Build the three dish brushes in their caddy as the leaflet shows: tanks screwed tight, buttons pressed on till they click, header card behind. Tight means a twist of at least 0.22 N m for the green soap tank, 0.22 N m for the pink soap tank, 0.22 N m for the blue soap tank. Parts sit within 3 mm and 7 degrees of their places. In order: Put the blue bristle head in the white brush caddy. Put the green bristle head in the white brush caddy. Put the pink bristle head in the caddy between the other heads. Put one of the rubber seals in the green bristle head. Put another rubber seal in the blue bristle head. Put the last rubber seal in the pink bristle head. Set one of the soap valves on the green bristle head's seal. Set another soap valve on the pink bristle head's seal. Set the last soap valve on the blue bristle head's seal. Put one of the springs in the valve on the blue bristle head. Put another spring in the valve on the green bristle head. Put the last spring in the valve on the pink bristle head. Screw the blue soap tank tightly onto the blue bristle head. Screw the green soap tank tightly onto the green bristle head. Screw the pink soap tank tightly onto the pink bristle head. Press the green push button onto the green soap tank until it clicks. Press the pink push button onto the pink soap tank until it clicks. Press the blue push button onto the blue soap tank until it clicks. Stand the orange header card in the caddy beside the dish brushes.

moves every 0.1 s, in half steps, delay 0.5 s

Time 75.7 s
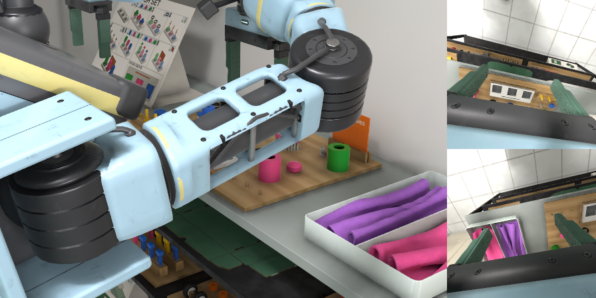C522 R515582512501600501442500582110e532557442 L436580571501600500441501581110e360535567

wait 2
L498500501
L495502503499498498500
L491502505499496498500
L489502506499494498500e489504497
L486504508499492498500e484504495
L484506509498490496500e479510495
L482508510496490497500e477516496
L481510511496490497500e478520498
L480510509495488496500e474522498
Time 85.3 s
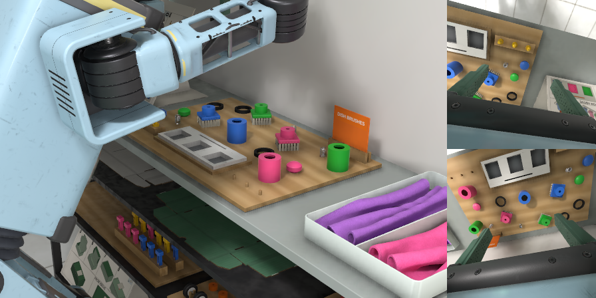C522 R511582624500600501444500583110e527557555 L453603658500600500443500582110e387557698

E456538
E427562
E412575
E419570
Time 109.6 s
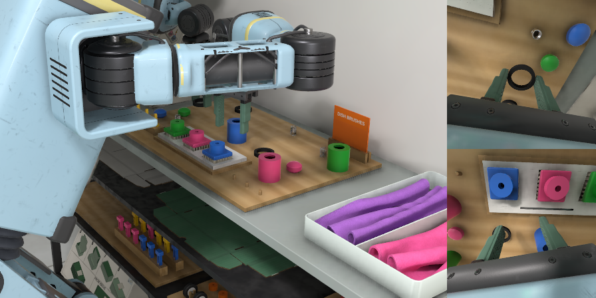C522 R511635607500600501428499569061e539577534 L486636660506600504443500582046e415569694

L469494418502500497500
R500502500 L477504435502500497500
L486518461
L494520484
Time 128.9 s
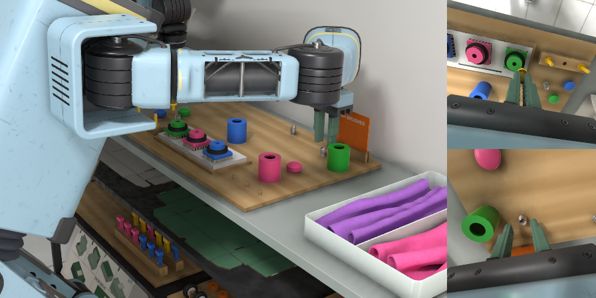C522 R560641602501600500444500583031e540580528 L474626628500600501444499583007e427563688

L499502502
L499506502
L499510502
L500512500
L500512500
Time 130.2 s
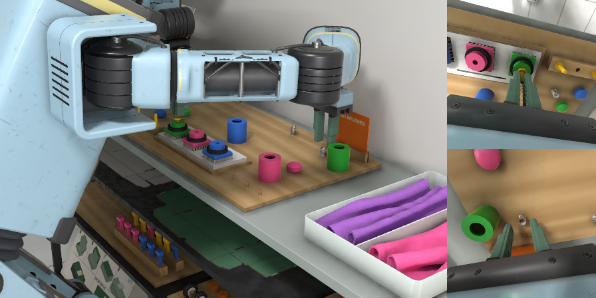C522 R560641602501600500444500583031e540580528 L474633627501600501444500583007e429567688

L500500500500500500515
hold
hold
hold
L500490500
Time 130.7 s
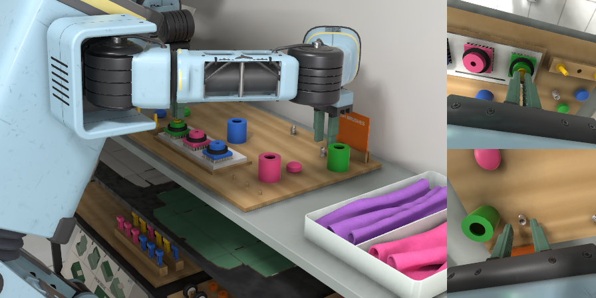C522 R560641602501600500444500583031e540580528 L474634627501600501444500583007e429568688

L500470500
L494448508500500500504
L484434523
Re500498500 L467438541e443466524
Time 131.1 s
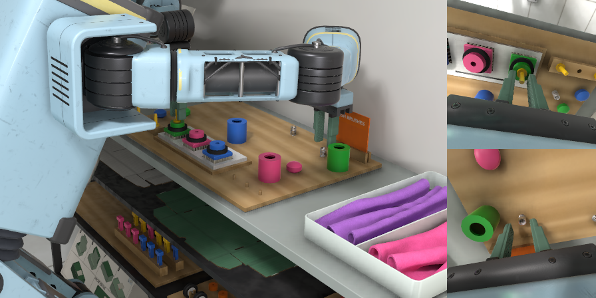C522 R560641602501600500444500583031e540580528 L474634627501600501444500583022e429568688

L451460561e417478533
L442486570499500502500
L438504572
L438518572
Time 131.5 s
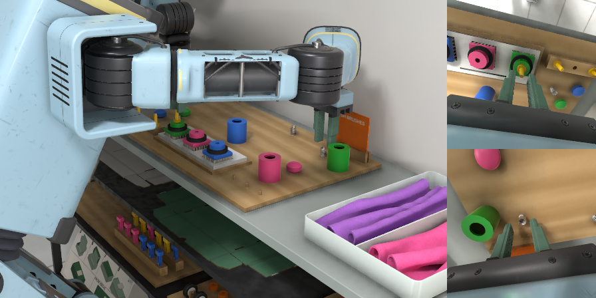C522 R560641602501600500444500583031e540580528 L473626628501600501444500583026e425563689

L441528571
L447540563500498500500
L455548551
L468548536e446520501
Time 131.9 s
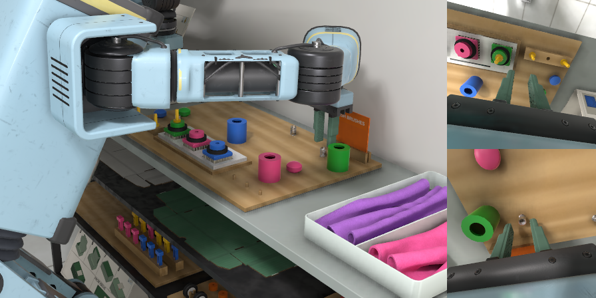C522 R559641602501600500444500583031e540580528 L463619641501600500444500583026e405562697

L485542519
L495528507
hold
hold
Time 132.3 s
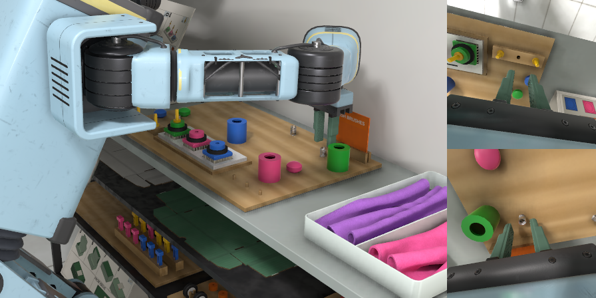C522 R559641602501600500444500583031e540580528 L450626656501600500444501583026e384570699

hold
L500500500
L500502500
L500514500
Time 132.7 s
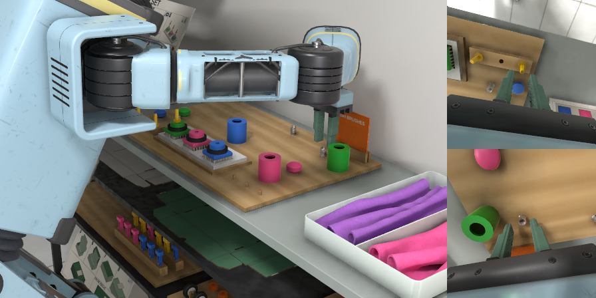C522 R560641602501600500444500583031e540580528 L447634659501600500444501583026e381572699

L498526499502500501500
L498532499
L500532500500500500489
L500524500
L500514500
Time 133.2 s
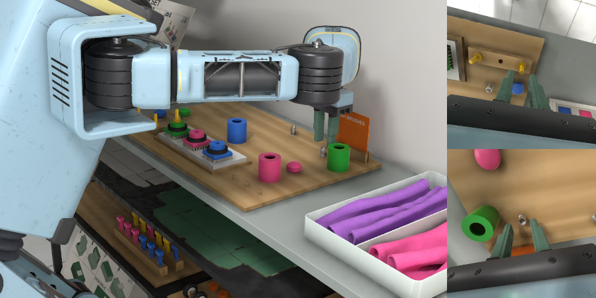C522 R560641602501600500444500583031e540580528 L447635659501600500443501582026e381572699

L500506500
hold
hold
L500500500500500500486
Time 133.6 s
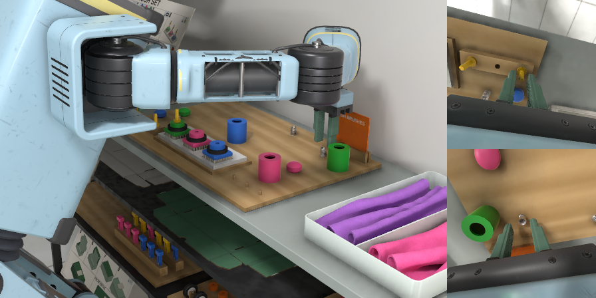C522 R560641602501600500444500583031e540580528 L447641659500600500443500582015e382575700

hold
hold
hold
L500496500
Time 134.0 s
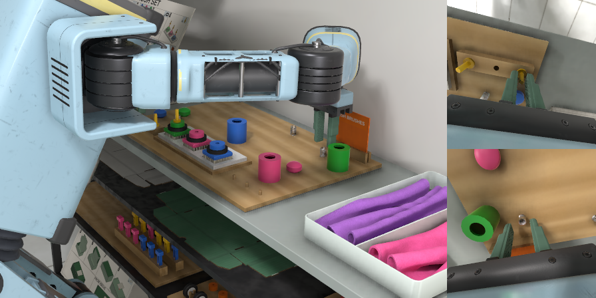C522 R560641602501600500444500583031e540580528 L447642659501600500443500582015e382575700

L500476500
L503452495
L519434476e533466498
L538430456e564458498
L553438437e591460495
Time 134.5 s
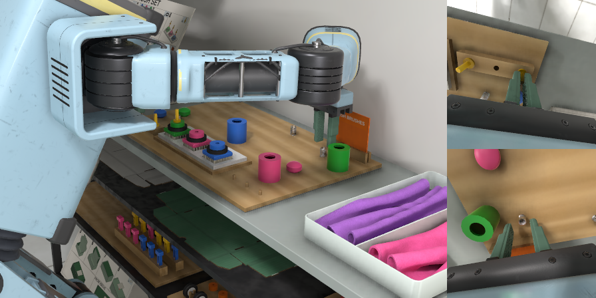C522 R560641602501600500444500583031e540580528 L447642659501600500443500582007e382575700

L561454425499500502500e604466487
L564466420e614470476
L566472419e609472468
L565480416
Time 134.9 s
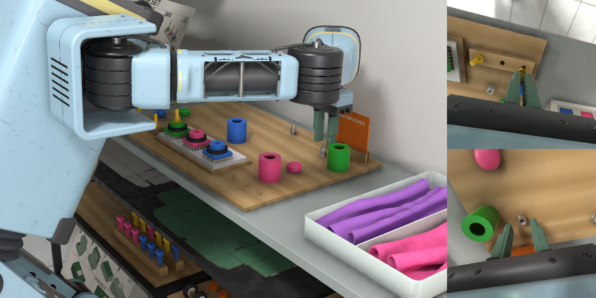C522 R559640602501600500444500583031e540580528 L450631656501600501443500582007e388569699

L566486414
L566496414
L565506416e594496438
L559524424e581506442
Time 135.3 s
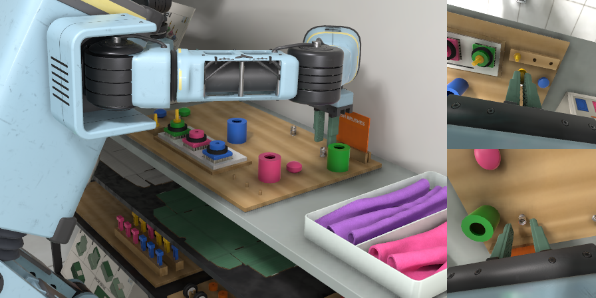C522 R560641602501600500444500583031e540580528 L463621640500600501444499583007e413561694

L549540436e565514448
L529546462e539520468
L512542486e517528490
L503524499e503514499
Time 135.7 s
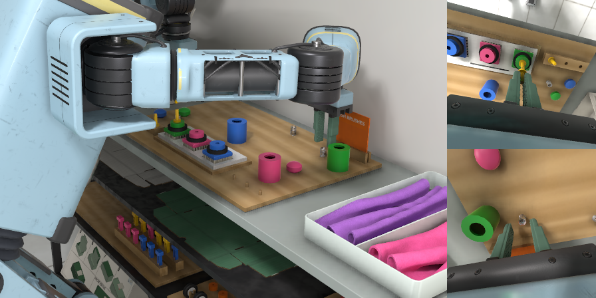C522 R560641602501600500444500583031e540580528 L477619621499600501443499582007e436560682

Le499502502
hold
hold
hold
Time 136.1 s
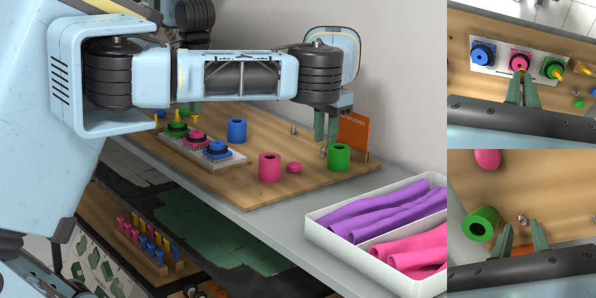C522 R560641602501600500444500583031e540579528 L486627609500600501443499582007e446564674

hold
L500502500
L500506500
L500510500
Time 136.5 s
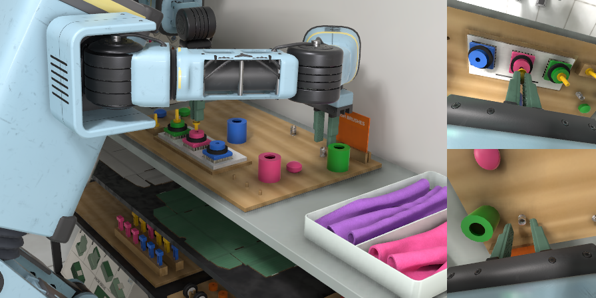C522 R559641602501600500444500583031e540579528 L486629609500600501443499582007e446564674

L500512500
L501512498
L500510500
L500510500
L498510499
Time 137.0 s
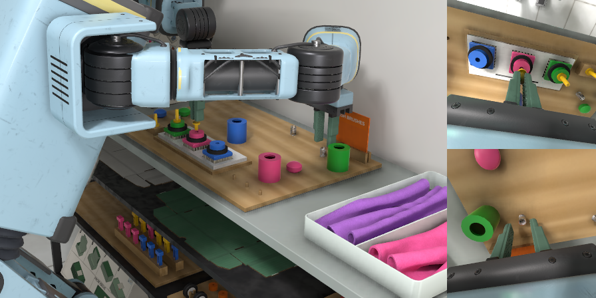C522 R560641602501600500444500583031e540579528 L486630609500600501443499582007e446565674

L498510499
L500508500
hold
hold
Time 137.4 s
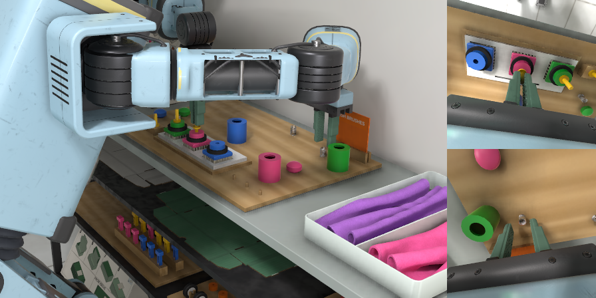C522 R560641602501600500444500583031e540579528 L486632609500600501443500582007e446566674

L500500500500500500515
hold
hold
hold
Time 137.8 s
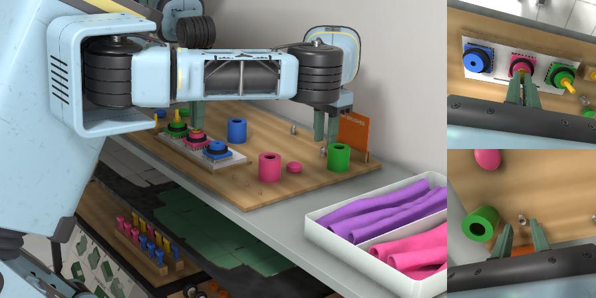C522 R560641602501600500444500583031e540579528 L486634609500600501443499582007e446567674

L500496500
L500480500
L498460503500500500504
L489442516
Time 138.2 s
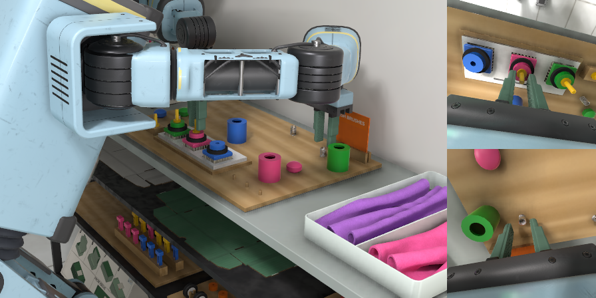C522 R560641602501600500444500583031e540579528 L486634609500600501443499582022e446567674

L476432532
L459448552
L446474565e427482554
L438494572500500500500
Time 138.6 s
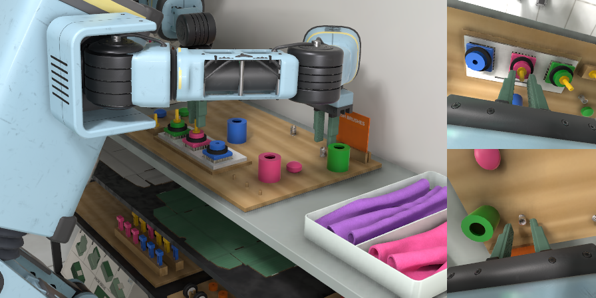C522 R560641602501600500444500583031e540579528 L486629609500600501443499582025e446565674

L438508572
L440522573
L444532568
L451544556
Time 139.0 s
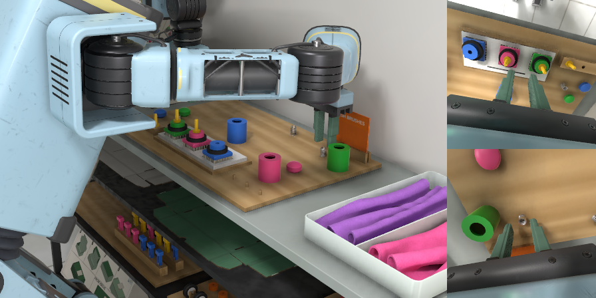C522 R560641602501600500444500583031e540579528 L478619620500600500444500583026e434559683

L466552539
L484548520500502500500
L495536507e492516504
L500520500e503502499
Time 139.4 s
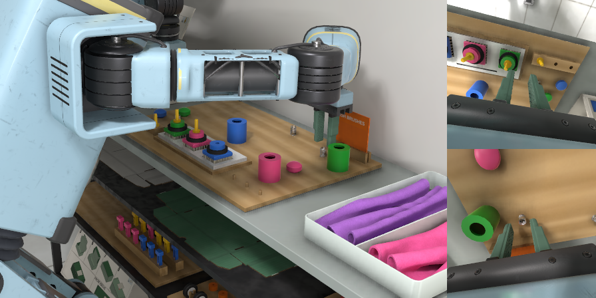C522 R560641602501600500444500583031e540579528 L465623635501600500444500583026e414563694

hold
L500500500
hold
L500502500
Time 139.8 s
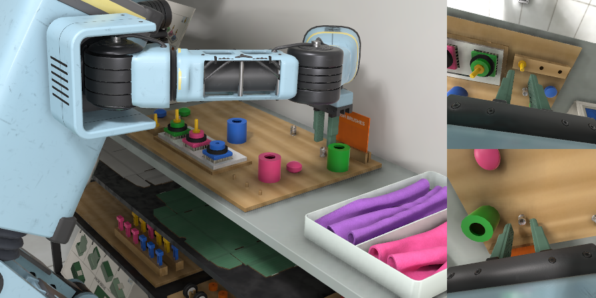C522 R560641602501600500444500583031e540580528 L460633641501600500444500583026e407569697

L500514500
L499526502501500498500
L497532501
L500532500500500500489
L500524500
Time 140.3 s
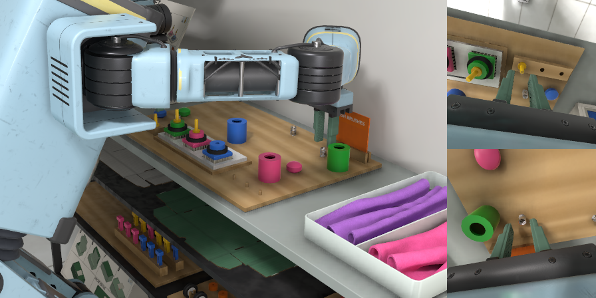C522 R560641602501600500444500583031e540580528 L460634641501600500444500583026e407569697

L500514500
L500506500
L500502500
hold
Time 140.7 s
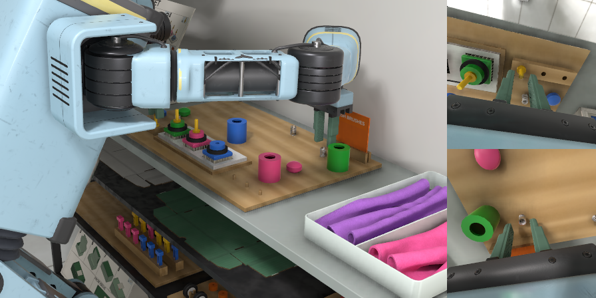C522 R559641602501600500444500583031e540580528 L460640641501600501444500583025e408573697

L500500500500500500486
hold
hold
hold
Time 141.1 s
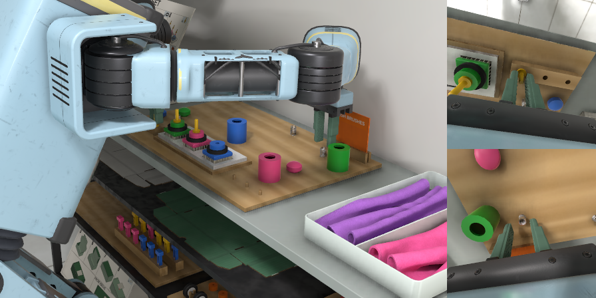C522 R559641602501600500444500583031e540580528 L460642641501600501444500583015e408574697

L500486500
L500464500
L506438495
L515416481e522452489
L532416461e550446481
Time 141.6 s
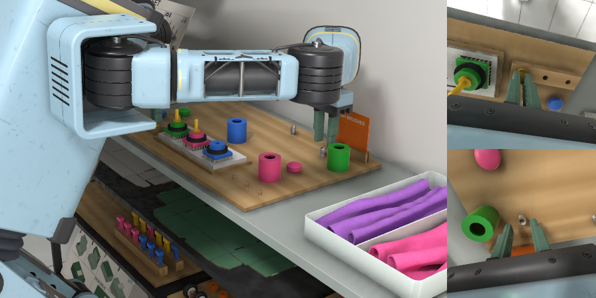C522 R560641602501600500444500583031e540580528 L460642641501600501444500583007e408574697

L549434439e577456466
L561456425e595466454
L566476419e599476444
L567488417500498500500
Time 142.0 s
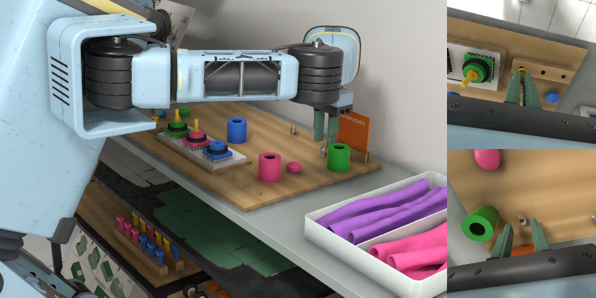C522 R559641602501600500444500583031e540580528 L461632640501600501444500583007e409567696

L569498414
L568508416
L568516416
L566524419e568508426
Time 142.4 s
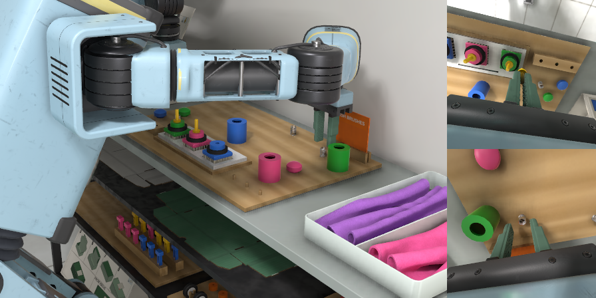C522 R560641602501600500444500583031e540580528 L472619626500600501444499583007e428559686

L561530425
L547536442
L527538468
L512528489
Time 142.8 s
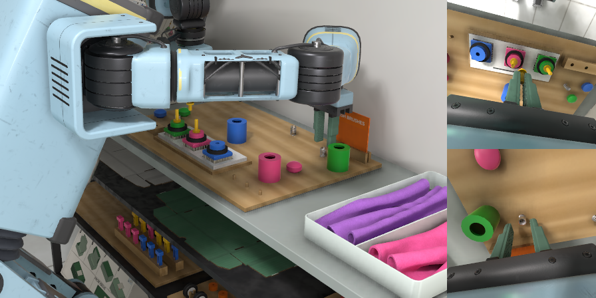C522 R560641602501600500444500583031e540580528 L486619608500600501443499582007e448560670

L504514498
hold
hold
L500500500
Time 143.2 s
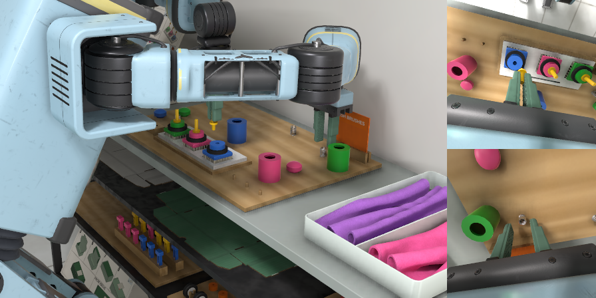C522 R560641602501600500444500583031e540580528 L498626593500600501444499583007e458564658

L498504499
L498508496
L498510496
L498512499
L499512502
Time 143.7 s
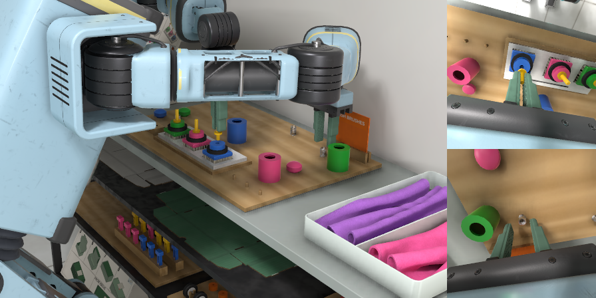C522 R559641602501600500444500583031e540580528 L499629592500600501443500583007e458565657

L500512500
L500512500
L500512500
L500508500
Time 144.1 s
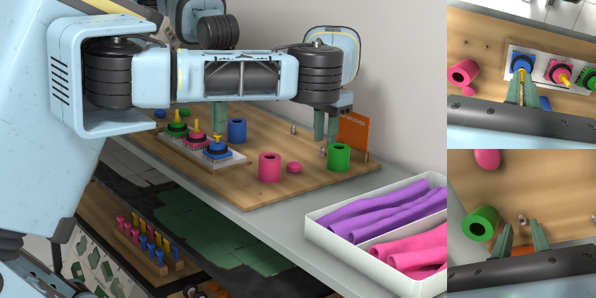C522 R560641602501600500444500583031e540580528 L499630592501600501444499583007e459566657

L500506500
hold
hold
R499510502
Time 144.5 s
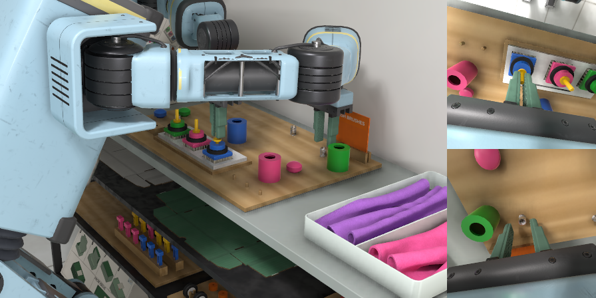C522 R560641602501600500444500583031e540580528 L498633592500600501443499582007e459567657

R498522503
R499528502
R500526500500500500491
R498520499
